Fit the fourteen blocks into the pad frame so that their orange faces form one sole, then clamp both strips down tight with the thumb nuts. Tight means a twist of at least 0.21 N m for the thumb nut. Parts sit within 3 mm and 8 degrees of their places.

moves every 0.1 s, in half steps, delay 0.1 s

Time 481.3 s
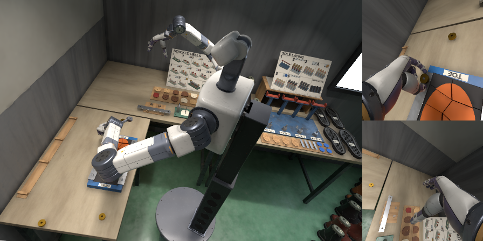C543 R491658560500600500410500543096t515488623i521606624m504606625r487607622l472604602e581652573 L435753468500600501567500426019t510477625i520430626m507455570r490458563l478459556e463680370

Lt505494499i496507499
Lt502488498i500512498
Lt501488498i501512498
Lt498490498
Lt497490498i503510497
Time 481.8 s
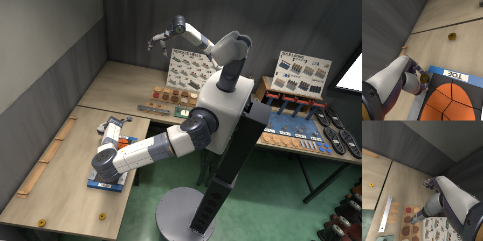C543 R491658560500600500410500543096t515488623i521606624m504606625r487607622l472604602e581652573 L435753468500600501567500426013t515473624i515435625m507455570r490458563l478459556e463680370

Lt496489498i504511497
Lt496488498i505511497
Lt496487498i505511497
Lt497487498i504512497
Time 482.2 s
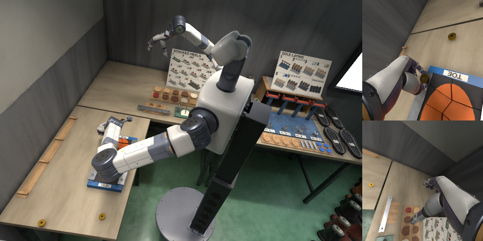C543 R491658560500600500410500543096t515488623i521606624m504606625r487607622l472604602e581652573 L435753468500600501567500426012t508472624i521436625m507455570r490458563l478459556e463680370

Lt498486498i503513497
hold
Lt501487499i499511497
Lt496500500i504500500
